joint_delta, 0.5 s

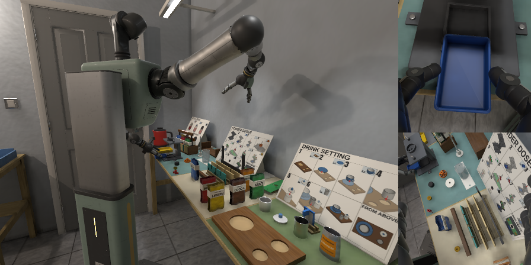R joints 52 123 -41 120 -39 40 -164, 434 -447 1303, 58 45 -68, 41 -88 -23, 126, tips 0 -75 145, 23 74 147, 0 74 147, -23 74 147. L joints 14 36 -26 86 -40 -14 122, 605 173 837, 54 -54 -64, -71 -71 0, 52, tips 0 36 145, 23 -84 143, 0 -34 146, -23 -77 145. Torso joints 835. Base. Camera -671 -604 1296, 93 32 -19, 33 -95 -1

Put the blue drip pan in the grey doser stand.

L536467482464502481488486t500483496i500495497m500525493 B500500500
